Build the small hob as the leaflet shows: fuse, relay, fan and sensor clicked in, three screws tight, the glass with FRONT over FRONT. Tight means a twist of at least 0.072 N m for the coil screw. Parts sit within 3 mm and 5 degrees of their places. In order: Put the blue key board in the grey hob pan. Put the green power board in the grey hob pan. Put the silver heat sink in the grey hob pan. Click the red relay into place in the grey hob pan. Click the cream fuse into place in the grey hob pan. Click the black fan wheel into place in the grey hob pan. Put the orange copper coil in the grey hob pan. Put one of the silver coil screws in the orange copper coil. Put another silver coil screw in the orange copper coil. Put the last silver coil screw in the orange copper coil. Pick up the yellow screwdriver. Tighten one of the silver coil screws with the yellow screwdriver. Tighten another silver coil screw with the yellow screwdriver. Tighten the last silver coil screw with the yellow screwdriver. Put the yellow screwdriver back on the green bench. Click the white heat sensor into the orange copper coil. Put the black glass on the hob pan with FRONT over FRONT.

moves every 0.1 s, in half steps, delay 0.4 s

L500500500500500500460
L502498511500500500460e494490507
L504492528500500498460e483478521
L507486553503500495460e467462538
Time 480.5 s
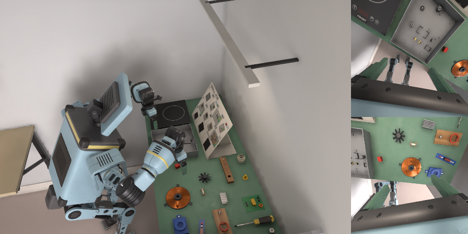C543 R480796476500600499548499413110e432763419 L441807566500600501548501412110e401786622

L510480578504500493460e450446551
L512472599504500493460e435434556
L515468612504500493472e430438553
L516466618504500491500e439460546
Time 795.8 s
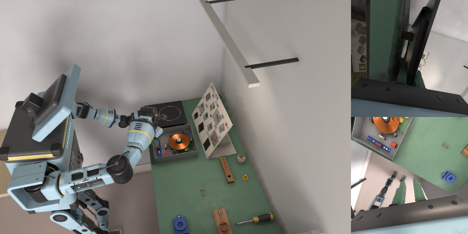C543 R450791506501600500577500437020e422746435 L433853633599497516496400500013e320808607

L496470500501500488500
hold
L500492500501500492500
L500494498503500492500
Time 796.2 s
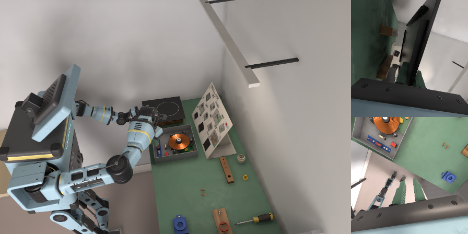C543 R450790506501600500577499437020e422746435 L431841633598487516487401498014e315806608

L500494498503500492500
hold
hold
L498496498501500494500
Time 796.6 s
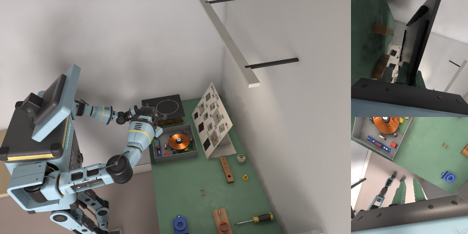C543 R451790506501600500577500437020e422746435 L431840633598485515485401498014e315806608

L498496496
L500496484
L501494466501500494500
L502494440
L504492422e482520476
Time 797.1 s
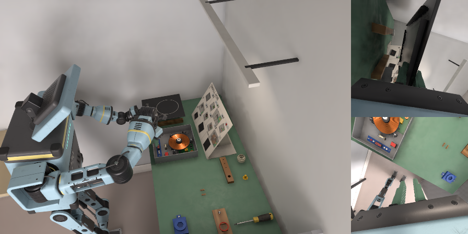C543 R450790506501600500577499437020e422746435 L431840633598484515484401497014e315806608

L505494410501502494500e485526468
L505494406e486532460
L506496404
L506496404501502494500
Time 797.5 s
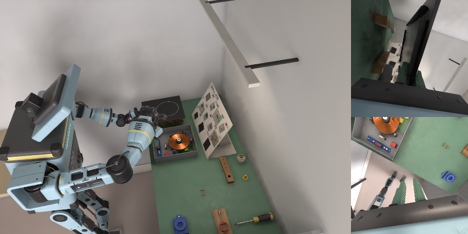C543 R450790506501600500577500437020e422746435 L431840623597484516484401497014e312810604

L505492406
L505494406
L504498404
L504500404501502494500
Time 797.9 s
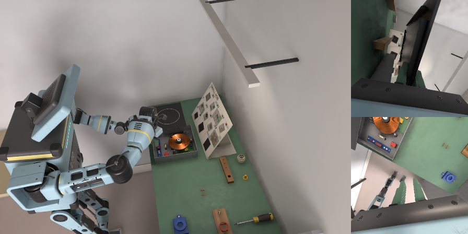C543 R450791506501600500577500437020e422746435 L433840603598484515484401497014e309818594

L505502410
L506504418
L505504430
L504504444
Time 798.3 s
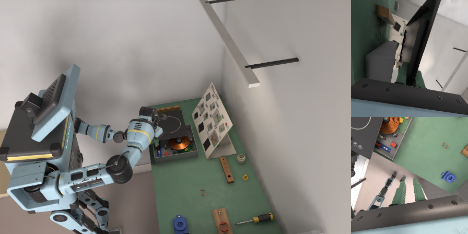C543 R450790506501600500577500437020e422746435 L434840582598484514484401497014e307825581

L502502464
L500498478
hold
L500496496
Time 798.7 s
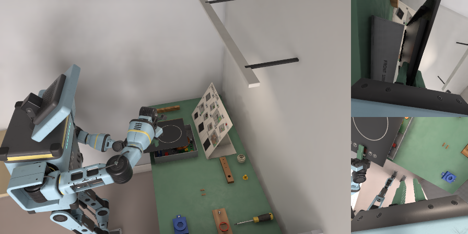C543 R451790506501600500577500437020e422746435 L435842566598483513483401497014e309830570

hold
hold
hold
hold
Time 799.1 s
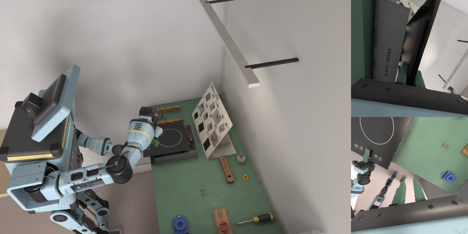C543 R450790506501600500577500437020e422746435 L435843562598483513483401498014e309830569

hold
L498492500
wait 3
L502496496500498500500
L503500494499498508500
L501502494497498510500
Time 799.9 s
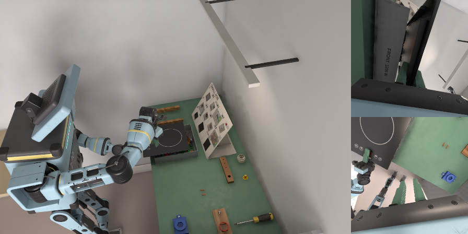C543 R450790506501600500577500437020e422746435 L435843562598483513483401498014e309830569

L498504496497498508500
L500508498499498508500
L498518500497500510500
L498516500495500510500
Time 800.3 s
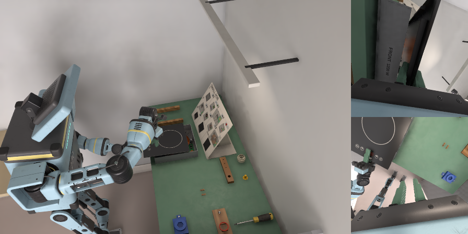C543 R451790506501600500577500437020e422746435 L435844561599492514492400499014e306831562

L498514498495500514515
L500506498497500510509
L500502498
hold
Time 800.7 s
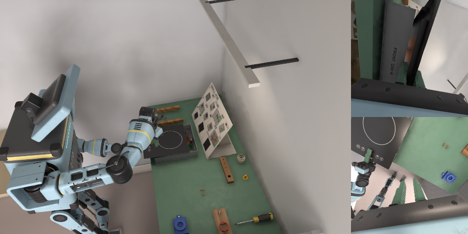C543 R450791506501600500577500437020e422746435 L435847561599499515499400499013e305832555

L496502502
L482500498
L465498492e464492514
L451498491
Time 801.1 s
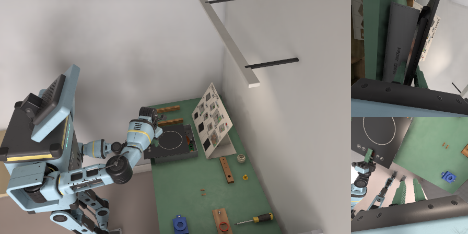C543 R450791506501600500577500437020e422746435 L435848561599503515503400500022e305833548

L448498493
L460498494
L474498497
L488498499
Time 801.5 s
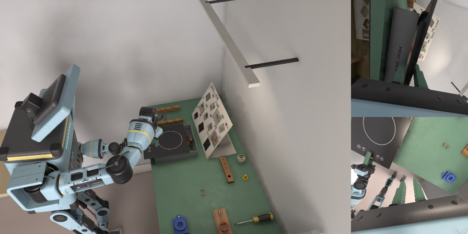C543 R450791506501600500577500437020e422746435 L428848560599503515503400500022e298831551

R500500500
hold
hold
hold
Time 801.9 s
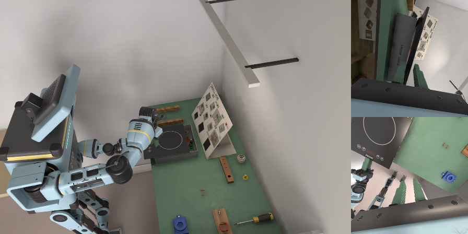C543 R450790506501600500577500437020e422746435 L422848559599503515503400500022e292829553

hold
hold
L502502500
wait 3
L500498500
L500496500500500500478
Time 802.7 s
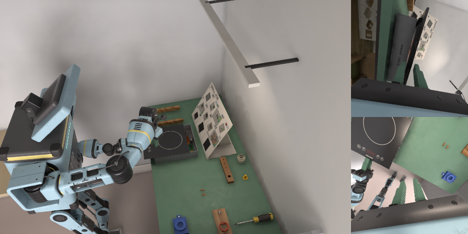C543 R450791506501600500577500437020e422746435 L422848559599503515503400500022e293829553

hold
hold
hold
hold
hold
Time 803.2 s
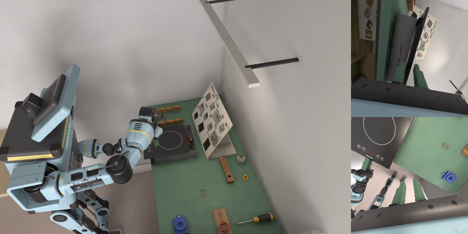C543 R450791506501600500577500437020e422746435 L422848559599503515503400500015e293829553

L502502502
L508498503
L516496504
L528496505
L536496504
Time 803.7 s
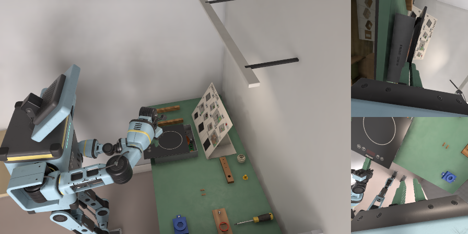C543 R450791506501600500577500437020e422746435 L422847559599503515503400499005e293829553

L540496504
L538496504
L532496505
L528496505
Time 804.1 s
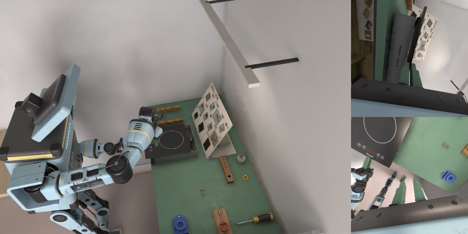C543 R450790506501600500577500437020e422746435 L427847560599503515504400499005e297831549

L520498502
L512498501
L506504501
L502510500496502500500
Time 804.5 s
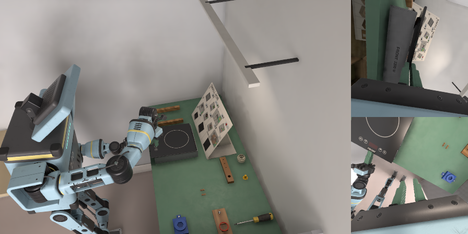C543 R450790506501600500577499437020e422746435 L434847561599503515504400499005e305833546

L500516500
L502518500
hold
hold
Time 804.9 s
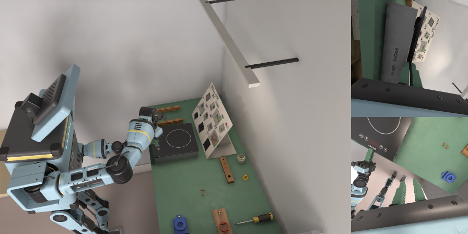C543 R450790506501600500577499437020e422746435 L436847561599503515503400499005e306833548

hold
hold
hold
L502504500498502500515
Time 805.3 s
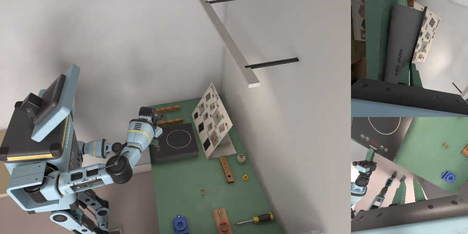C543 R450790506501600500577500437020e422746435 L436849561599503515503400499005e306833552

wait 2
L502504500498500502500
L492498497
L478498496
L460496494
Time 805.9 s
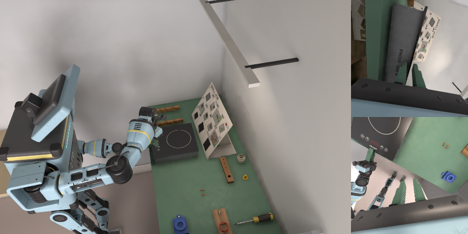C543 R450790506501600500577499437020e422746435 L436850561599502515502400499020e306833554

L446488493
L444484492
L450480493
L460482494
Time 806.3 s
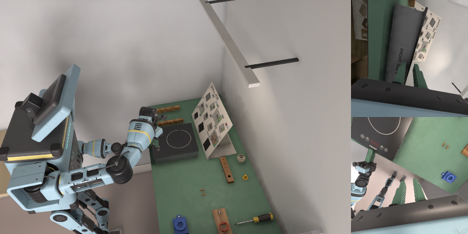C543 R450791506501600500577500437020e422746435 L433849560599503515503400500020e302832552

L474488495
L486494499
hold
hold
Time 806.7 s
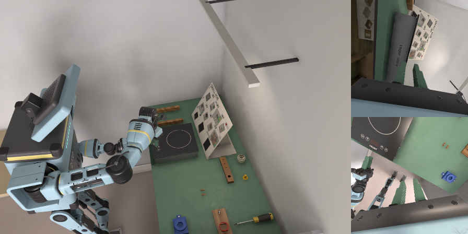C543 R450790506501600500577500437020e422746435 L422846559599503515503400500020e291829550

hold
hold
hold
hold
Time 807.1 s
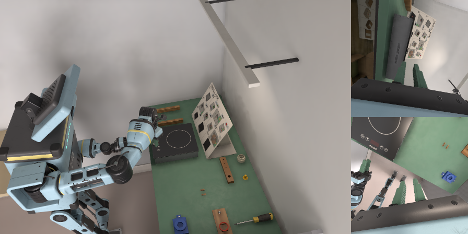C543 R450790506501600500577500437020e422746435 L419845558599503515503400500020e289828550

hold
hold
hold
hold
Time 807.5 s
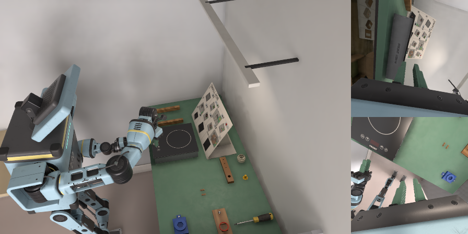C543 R450790506501600500577500437020e422746435 L419845558599503515503400500020e289828551

hold
hold
hold
hold
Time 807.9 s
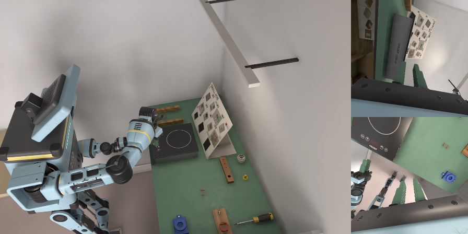C543 R450790506501600500577500437020e422746435 L419845558599503515503400500020e289828551

done
